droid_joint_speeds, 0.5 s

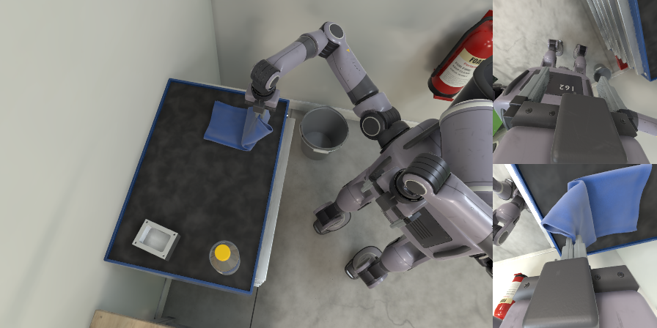R joints 23 104 -3 105 106 -106 -26, 314 -498 119, 0 -3 -100, 64 -77 2, 5. L joints 152 -3 -98 70 -28 100 -105, 274 -55 293, 0 0 -100, 0 -100 0, 94. Torso joints 353. Camera 655 -55 1070, -20 -31 -93, -84 54 0

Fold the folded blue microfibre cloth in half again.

[0.23, 0.30, -0.22, 0.27, 0.25, 0.17, 0.11, 1.00, 0.00, 0.00, 0.00, 0.00, 0.00, 0.00, 0.00, 0.00, 0.000]
